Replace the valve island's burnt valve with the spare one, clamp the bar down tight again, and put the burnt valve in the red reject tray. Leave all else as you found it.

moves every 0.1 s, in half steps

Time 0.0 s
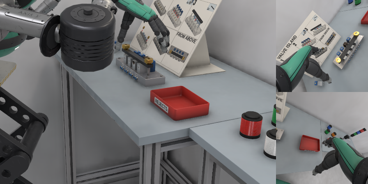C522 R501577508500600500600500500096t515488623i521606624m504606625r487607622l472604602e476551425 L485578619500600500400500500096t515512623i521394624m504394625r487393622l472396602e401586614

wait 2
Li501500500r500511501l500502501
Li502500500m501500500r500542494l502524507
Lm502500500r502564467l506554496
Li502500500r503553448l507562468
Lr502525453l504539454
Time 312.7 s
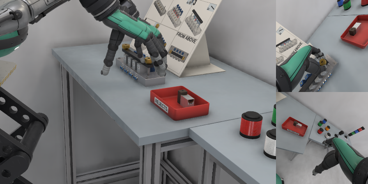C522 R496577460500600500598500517096t515488623i521606624m504606625r487607622l472604602e435544379 L508603567500600501400500497020t515470624i524435625m506435625r490458556l478459551e428536628

L500500502498564500500
L500500502498566500500
L500500500500566500500
L500500500500566502500
L500500500500566502500
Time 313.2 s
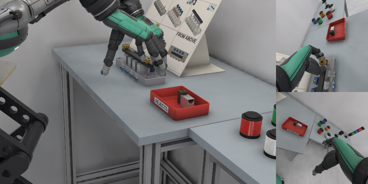C522 R496577460500600500598500517096t515488623i521606624m504606625r487607622l472604602e435544379 L508603567500600501415499553020t514470624i524435625m506435625r490458556l478459551e421539629

L500500500498566500500
L500500502498566500500
L500500500500566500500
L500500500500566500500
L500500500500566500500
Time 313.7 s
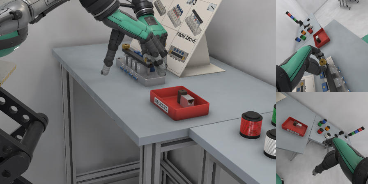C522 R496577460500600500598500517096t515488623i521606624m504606625r487607622l472604602e435544379 L508603567500600500460500591020t514470624i524435625m506435625r490458556l478459551e427537628

L500500500500566500500t501481494i498506498m500511496r500499499
L500500500500566500500t501484495i498505499m500509496e552488479
L500500500500566500500t501485496i499504499
L500500498500566500500t500483494i499506498m500510496
L500500498500566500500t500485496i499505499m501509497
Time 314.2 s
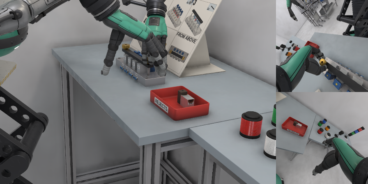C522 R496577460500600500598500517096t515488623i521606624m504606625r487607622l472604602e435543379 L508603567500600500518500598020t515470624i523435625m505435625r490457556l478459551e440536623

L500500498500566500500t500482494i499506498e557496466
L500500498500566500500t500480493i499507498m500510496
L500500500502566500500t500478493i499508498m500511496
L500500500502566500500t500478492i499507498
L500500498502566500500e544494461
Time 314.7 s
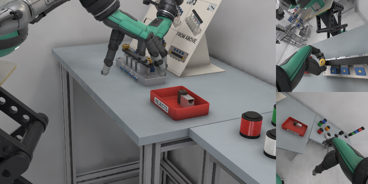C522 R496577460500600500598500517096t515488623i521606624m504606625r487607622l472604602e435544379 L508604567500600499570501571020t515470624i524435625m507435625r490457555l478459551e454536614

L500500498500566500500
L498500500502566498500
L498500500502566498500e533490464
L498500498502566500500e529484463
L498500500502566500500
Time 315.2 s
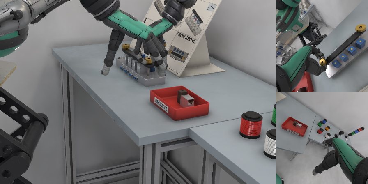C522 R496577460500600500598500517096t515488623i521606624m504606625r487607622l472604602e435544379 L508604567500600499598501520020t515470624i524435625m507435625r490457555l478459551e463533604

L498500500502566498500e521488472
L498500500502566498500
L498500500502566498500
L498500500502554500500
L498500500500530500500
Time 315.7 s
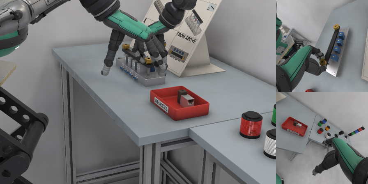C522 R496577460500600500598500517096t515488623i521606624m504606625r487607622l472604602e435544379 L508604567499600500595501467020t515470624i524435625m507435625r490457555l478459551e466532599

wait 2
Lt500482494i499505499m499509496
Lt500493499i500502500m500504499
Lt500501500i500499500m500499500
Lt500501500
Lt500501500i500498500m500498500
